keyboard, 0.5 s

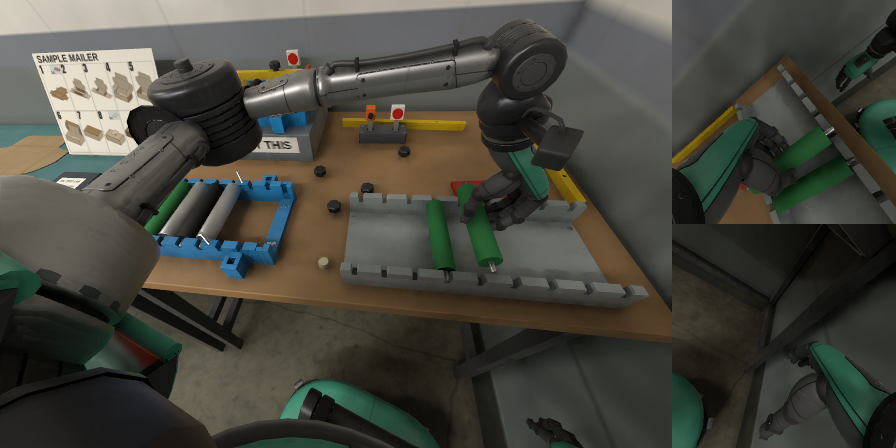R 326 645 -61, 0 100 0, 40 0 92, 96, tips 15 -12 123, 21 106 124, 4 106 125, -13 107 122, -28 104 102. L 207 310 248, -31 95 4, -94 -31 12, 25, tips 16 -28 124, 20 -68 125, 3 -68 125, -13 -68 121, -28 -64 109. Base. Head 24 42. Camera 1248, -5 77 63, 100 7 0

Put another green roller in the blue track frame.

L> a67 r32 w11 i1 e1 j2 x15
